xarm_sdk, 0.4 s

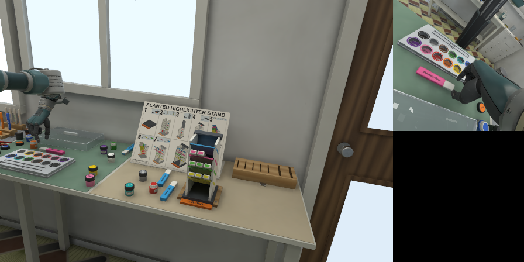R 520 -18 62, 0 -6 -100, -100 3 0, 18, tips 15 24 124, 15 70 126, 6 44 74, -10 41 66, -22 39 60. Base. Camera -439 -967 542, 93 19 -32, 23 -97 8
arm.set_servo_cartesian([519.9, -17.8, 62.4, -179.8, -3.4, -91.6])
arm.set_gripper_position(157)
arm.move_thumb(15.3, 24.2, 124.4)
arm.move_index(14.8, 70.0, 125.7)
arm.move_middle(6.4, 43.7, 73.8)
arm.move_ring(-10.0, 40.6, 66.2)
arm.move_little(-21.6, 38.8, 59.6)
base.move(0.0, 0.0, 0.0)

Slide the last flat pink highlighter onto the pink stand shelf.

arm.set_servo_cartesian([518.6, -18.6, 57.1, -179.7, -3.6, -91.4])
arm.set_gripper_position(155)
arm.move_thumb(15.1, 23.7, 124.4)
arm.move_index(14.6, 69.5, 125.6)
arm.move_middle(6.3, 43.8, 74.5)
arm.move_ring(-10.1, 40.7, 66.3)
arm.move_little(-21.4, 38.7, 59.6)
base.move(0.1, 0.0, 0.0)
